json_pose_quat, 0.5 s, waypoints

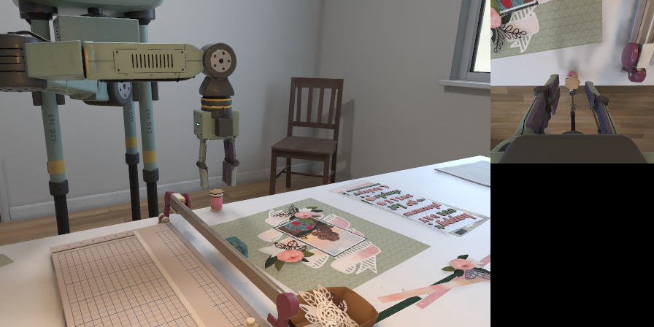R 617 150 828, 0 0 -100, -1 -100 0, 45. Camera 1336 -181 1085, -84 47 -27, 48 88 1
{"arm": {"position": [0.617, 0.150, 0.828], "rotation": [0.002, 1.000, -0.003, 0.000], "gripper": 0.045}}

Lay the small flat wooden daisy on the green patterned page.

{"arm": {"position": [0.615, 0.150, 0.809], "rotation": [0.001, 1.000, 0.001, -0.001], "gripper": 0.041}}
